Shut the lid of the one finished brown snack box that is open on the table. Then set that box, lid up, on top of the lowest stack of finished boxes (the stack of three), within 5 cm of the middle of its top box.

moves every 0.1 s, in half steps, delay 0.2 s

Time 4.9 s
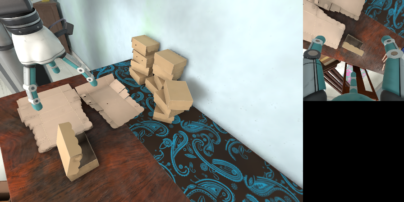C544 R444570326512599509560500420142t500418647i571541647m429541647e423509341

R500556500e500544500
R500558500e500544500
R500556500e500544500
R500558500e500544500
R500558500e500544500
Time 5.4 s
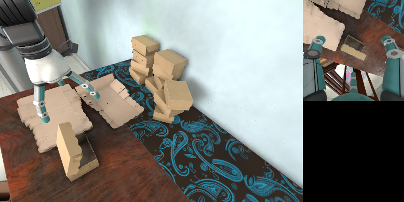C544 R444582326512599509560500420142t500418647i571541647m429541647e423521341

R500556500e500544500
R500556500e500544500
R498556501e500544500
R500554500e500544500
R500548500e499544498
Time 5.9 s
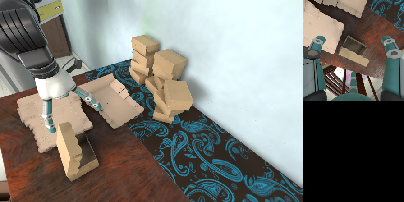C544 R444595326512599509560500420142t500418647i571541647m429541647e423534341

R500538500e499540498
R500524500e499524498
hold
hold
hold
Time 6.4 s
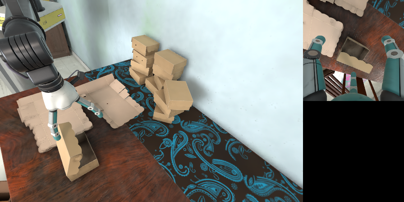C544 R444603326513599509560500420142t500418647i571541647m429541647e422542341

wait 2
R500508500e500508500
R500522500e500522500
R500536500e500536500
R500548500e501542502
R500558500e504544502
